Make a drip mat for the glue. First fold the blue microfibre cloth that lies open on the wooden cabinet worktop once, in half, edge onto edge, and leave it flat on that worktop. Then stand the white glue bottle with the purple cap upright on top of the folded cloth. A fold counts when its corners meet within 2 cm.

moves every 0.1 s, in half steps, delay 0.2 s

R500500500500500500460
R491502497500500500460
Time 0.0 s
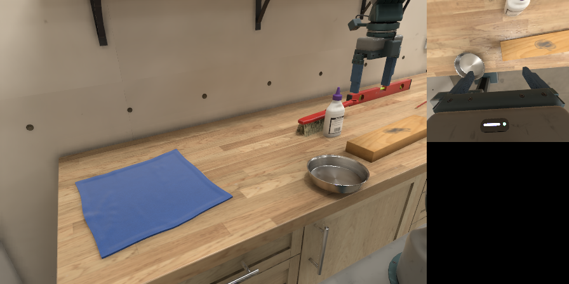C526 R602556431500600500589500545110e588472348

R478504488500500500460
R456510478500498500460
R433514466
R417518460500498500500
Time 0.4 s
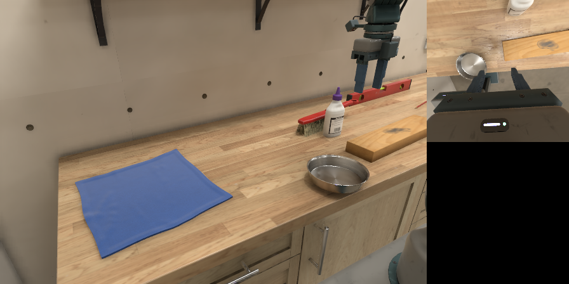C526 R598557429500600500589500545044e587472346

R409518454
R407520455500498500500
R409520454
R409520452498498501500
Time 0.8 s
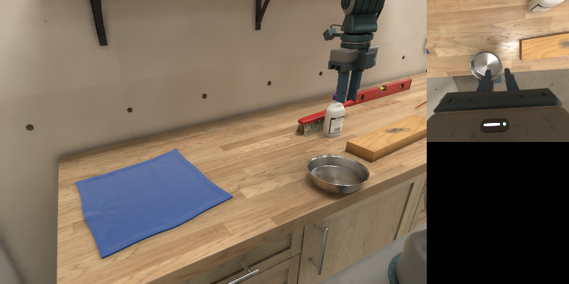C526 R580561420501600500589499546030e584469339

R407520453
R407520455500498500500
R407520455501498502500
R407520455
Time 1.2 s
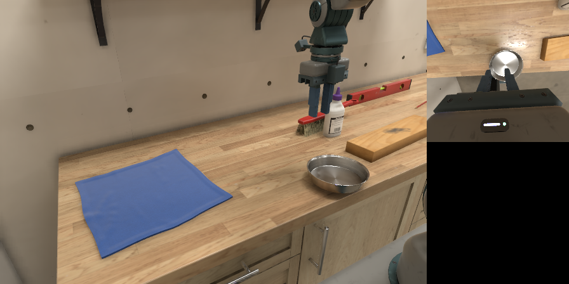C526 R560565410501600500588499547030e581468334

R407520455500498500500
R409520454500496500500
R409520454
R407520455498498501500
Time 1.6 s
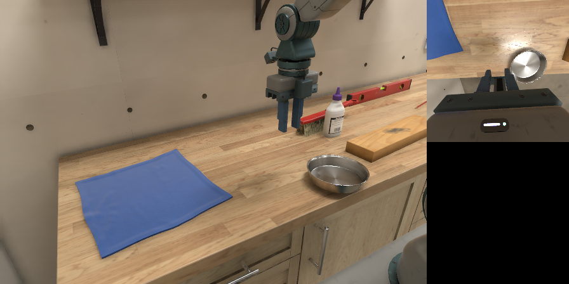C526 R539570400501600501587499549030e578468333

R407520455498498501500
R407520455
R409520454501498502500
R407520455501496502500
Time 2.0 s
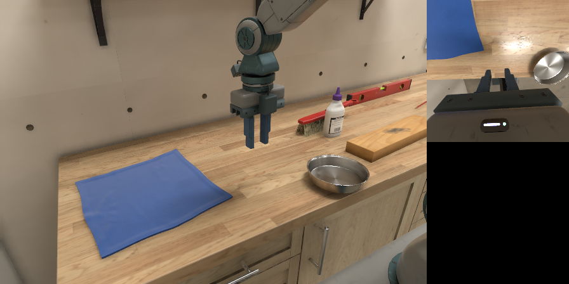C526 R519574389501600500587499550030e572469336

R407520455
R407522455500498500500
R407522453
R407520455500498500500
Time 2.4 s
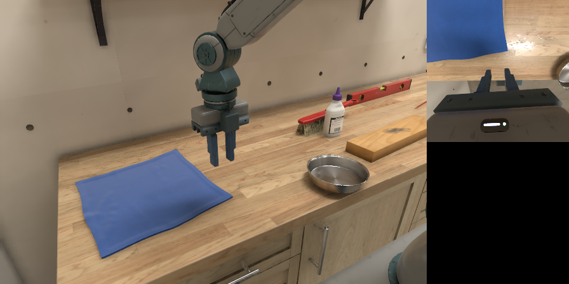C526 R498579379500600500586499552030e563472340

R409520454499496502500
R409520454
R407520455500498500500
R407522455500498500500
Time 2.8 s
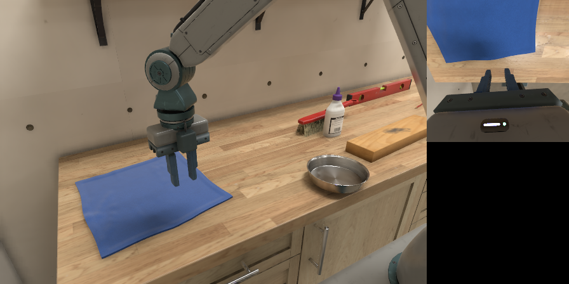C526 R478583369500600500585500553030e551478344

R407522455501498502500
R410526456501498502500
R412534455501496502500
R428554463
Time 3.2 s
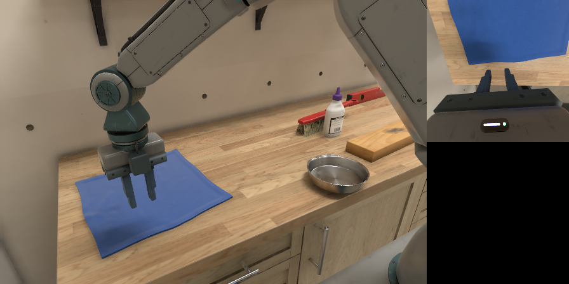C526 R457588359500600500584500554030e535486345

R453572476
R476570490
R491556498
R500532500
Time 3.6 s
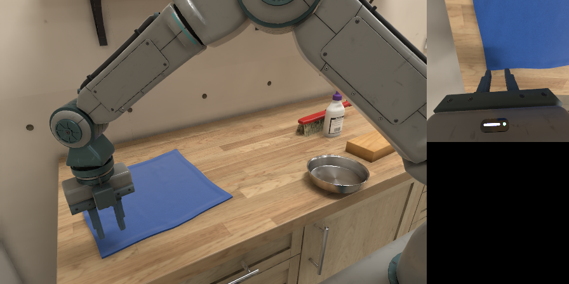C526 R444601352500600500583500556030e521497345

R502512499
hold
hold
R491502492
R481506485499500498500
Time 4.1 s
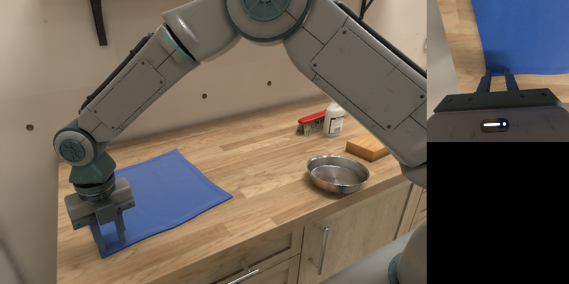C526 R443607351500600500583500555030e518501345

R486506488
R496502495
Re502500508
hold
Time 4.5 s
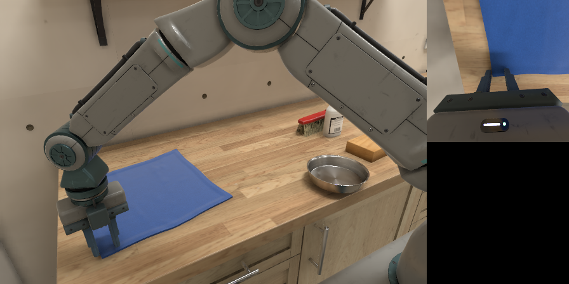C526 R441608349501600500583499556030e515503344

hold
hold
R500504500
R498508501501500502500
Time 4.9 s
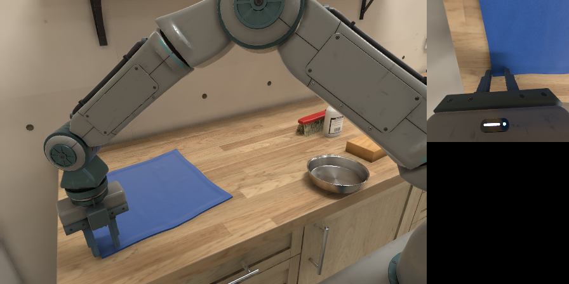C526 R441608349501600500583500555030e516503345

R498510501
R500510500
R500510500
R500500500
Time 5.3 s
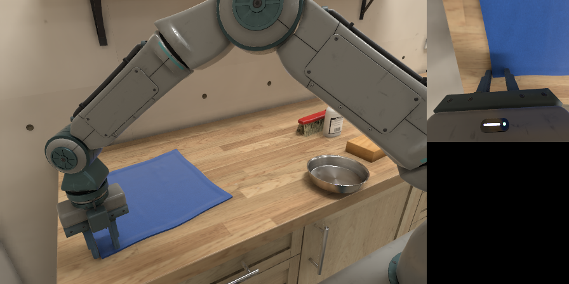C526 R440609349500600500583500555030e515504345

hold
hold
hold
hold
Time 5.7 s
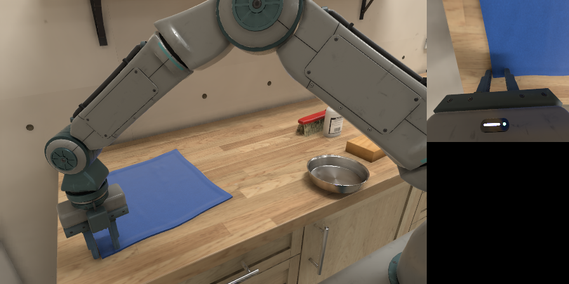C526 R440609349500600500583500555030e515504345

hold
R502502501
R505504503500500500493
R507504504
R507504504498500501493
R507504504
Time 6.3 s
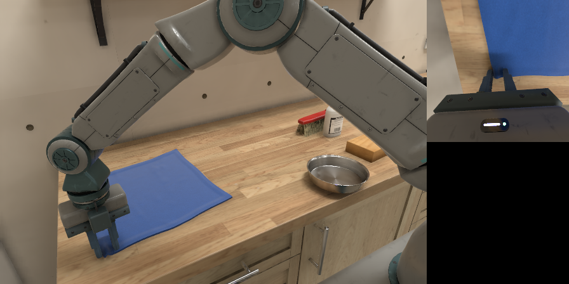C526 R441610350500600500583500555023e515504345

R507504504500500500494
R508504506
R508504506
hold
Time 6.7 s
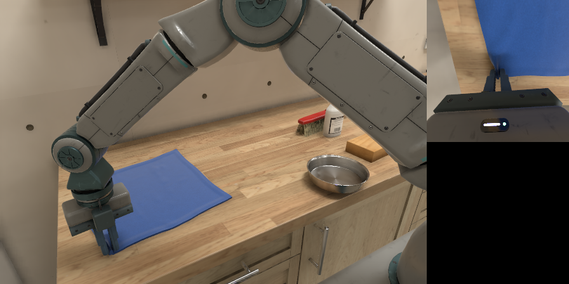C526 R442610350499600500583501556010e516503346

hold
hold
R502504501499500498497
hold
R502504501500502500497
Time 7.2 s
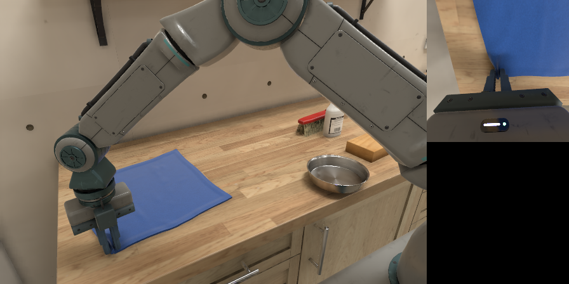C526 R443609351499600500583501556010e517502346

hold
R502504501500500500497
hold
R502504501499500498497
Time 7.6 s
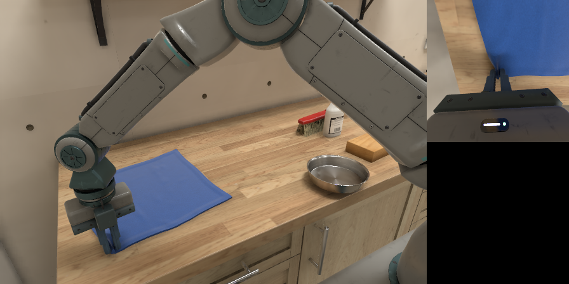C526 R443610351499600500583501555008e517502346

hold
R502504501500500500500
hold
R502498501
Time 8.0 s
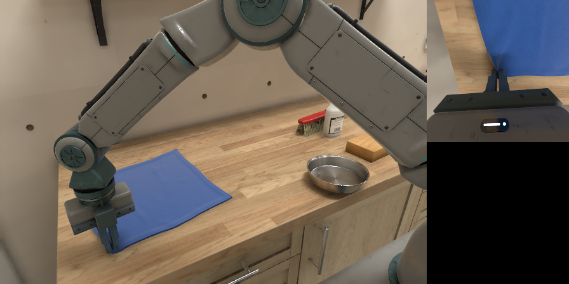C526 R443609351500600500583500555004e517502346

R503488503
R507472504
R512454507
R512458507
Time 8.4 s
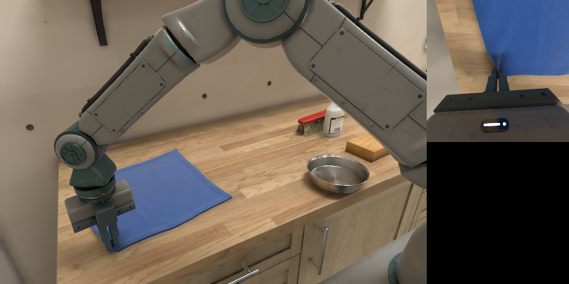C526 R443608351500600500583500555004e517502346

R506480505
R501496502
hold
hold
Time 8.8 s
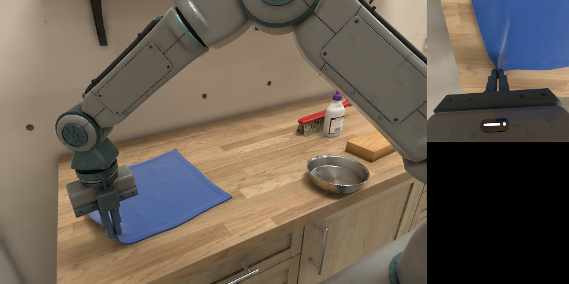C526 R445601352500600500583500555004e521497346

R512486507
R524472516
R539456526
R551448531
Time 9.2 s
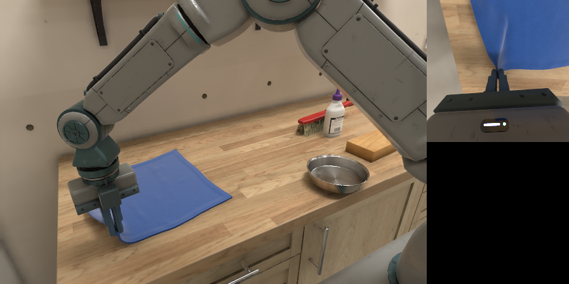C526 R447599353500600500583500555004e522496346

R561446536499502498500
R566448541
R569452544500502500500
R572458545
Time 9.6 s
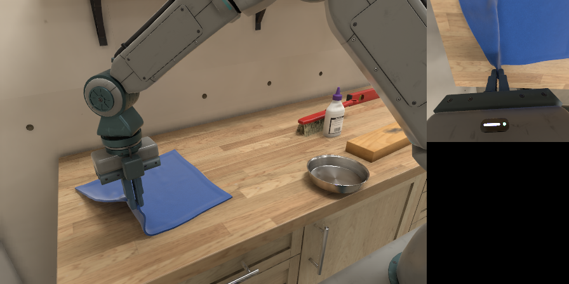C526 R458588361500600500584500555004e533488346

R574470547499502498500
R577484548499502498500
R577502550
R577518548500502500500
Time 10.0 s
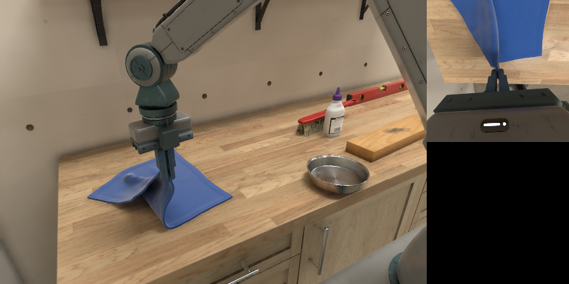C526 R474580371500600500584500554004e546480346

R574536545
R567550543
R559562537502502499500
R548572529
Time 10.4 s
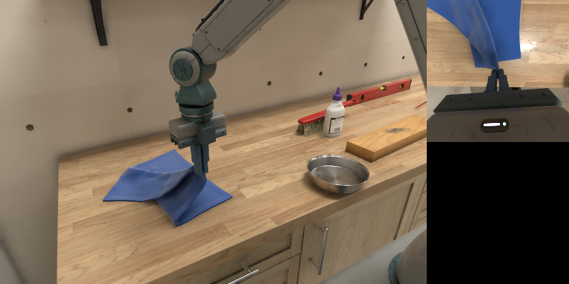C526 R491586381500600500585501553004e555477347

R535572521
R525564515
R518550511
R511534507
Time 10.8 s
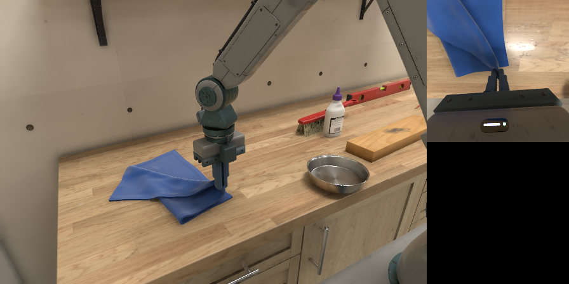C526 R500601387500600500585500552004e554480353

R505516503
hold
hold
hold
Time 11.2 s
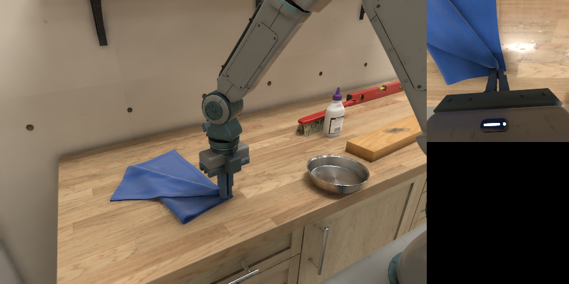C526 R502607388500600500585500553004e552482357

R500500500500500500514
R500500500500500500512
hold
hold
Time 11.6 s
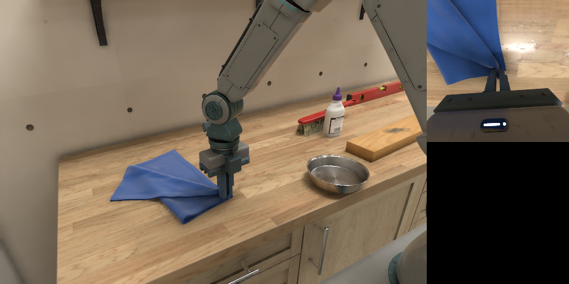C526 R502607388500600500585500553018e552482357

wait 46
R503500503
R518500511
R533496519
R529470519
